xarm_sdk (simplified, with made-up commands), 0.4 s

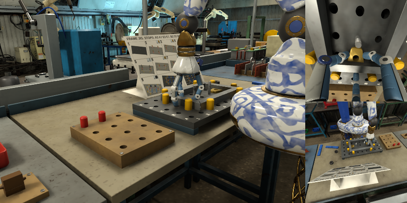R 330 -178 58, 0 1 -100, -34 94 1, 58, tips 0 -27 147, 21 14 146, -50 29 147. Base. Camera 432 638 298, 2 -96 -29, -100 -1 -2
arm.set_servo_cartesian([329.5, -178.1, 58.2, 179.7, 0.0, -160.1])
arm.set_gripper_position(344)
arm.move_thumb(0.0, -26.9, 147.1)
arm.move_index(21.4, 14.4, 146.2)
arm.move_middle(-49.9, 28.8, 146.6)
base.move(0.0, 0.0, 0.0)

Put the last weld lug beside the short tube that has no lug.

arm.set_servo_cartesian([330.3, -177.5, 55.8, 179.7, 0.0, -160.0])
arm.set_gripper_position(255)
arm.move_thumb(0.0, -22.0, 145.5)
arm.move_index(16.2, 6.7, 143.2)
arm.move_middle(-49.5, 28.3, 146.6)
